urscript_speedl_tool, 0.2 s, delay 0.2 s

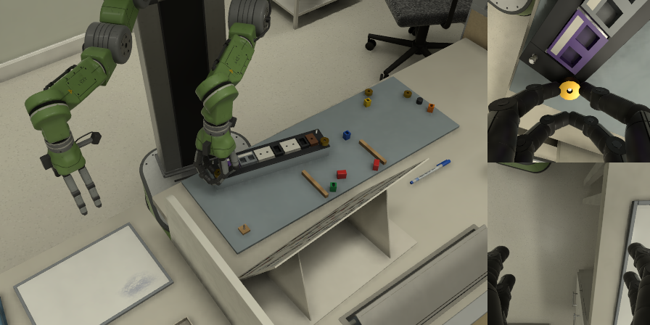R -422 1038 868, 0 100 0, 60 0 -80, 126, tips 18 -74 147, 18 74 147, -18 74 147, -18 -74 147. L -91 1065 921, -7 99 -12, 87 0 -49, 17, tips 19 17 144, 18 -16 145, -18 -4 143, -18 5 144. Base. Camera 1129, -1 74 67, 100 2 0

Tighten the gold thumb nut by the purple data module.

speedl(in_tool([0.000, 0.000, 0.000, 0.00, 0.00, 0.00]), a=5) # right
rq_move(0) # right
set_thumb([0.000, 0.000, 0.000]) # right
set_index([0.000, 0.000, 0.000]) # right
set_middle([0.000, 0.000, 0.000]) # right
set_ring([0.000, 0.000, 0.000]) # right
speedl(in_tool([-0.001, -0.006, 0.004, 0.05, 0.00, 0.34]), a=5) # left
rq_move(252) # left
set_thumb([0.000, 0.000, 0.000]) # left
set_index([0.000, 0.000, 0.000]) # left
set_middle([0.000, 0.000, 0.000]) # left
set_ring([0.000, 0.000, 0.000]) # left
set_base([0.000, 0.000, 0.00])
